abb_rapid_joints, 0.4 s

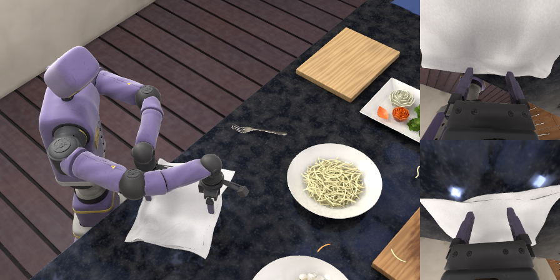R joints 99 38 -105 66 -81 81 43, 452 -218 60, 0 0 -100, -28 -96 0, 60. L joints 90 -17 -90 80 86 -90 81, 257 -158 62, 0 1 -100, -29 -96 -1, 60. Torso joints 397. Camera 503 -1168 1440, -3 66 -75, 100 -3 -6
T_ROB_R: MoveAbsJ [99.3,38.0,-105.0,65.7,-81.2,81.2,42.9], vmax, fine, tool0;
T_ROB_R: g_MoveTo 60.1;
T_ROB_L: MoveAbsJ [89.9,-17.3,-90.3,80.3,86.0,-90.5,81.0], vmax, fine, tool0;
T_ROB_L: g_MoveTo 60.2;
Set_torso [396.6];

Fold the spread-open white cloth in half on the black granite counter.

T_ROB_R: MoveAbsJ [92.3,33.4,-105.1,55.2,-81.8,76.0,37.3], vmax, fine, tool0;
T_ROB_R: g_MoveTo 52.9;
T_ROB_L: MoveAbsJ [84.2,-17.3,-95.4,77.4,81.2,-85.6,78.4], vmax, fine, tool0;
T_ROB_L: g_MoveTo 68.0;
